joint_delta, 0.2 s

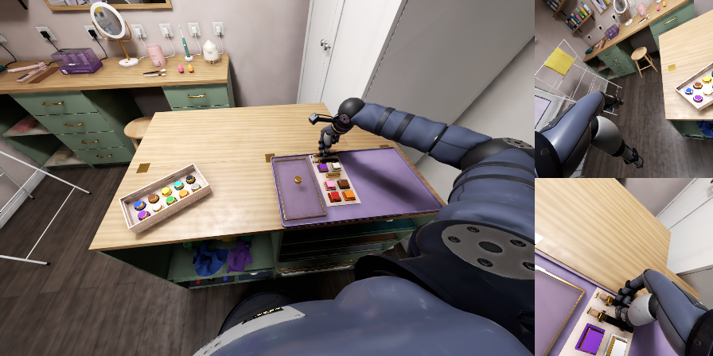R joints 61 72 -68 96 63 -68 47, 530 -439 29, -22 7 -97, 91 -34 -23, 7, tips 15 35 124, 25 56 126, 7 58 125, -10 42 56, -22 42 51. L joints 85 96 -47 126 87 -94 44, 381 421 309, 0 0 -100, -97 -26 0, 96, tips 15 12 123, 21 -106 124, 4 -106 125, -13 -107 122, -28 -104 102. Torso joints 687. Camera 121 -28 532, 58 -23 -78, -37 -93 0

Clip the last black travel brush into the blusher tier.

R471533497558426560566493t502517494i498492497m500494497r500499501l500500500 L500499500500500499500500
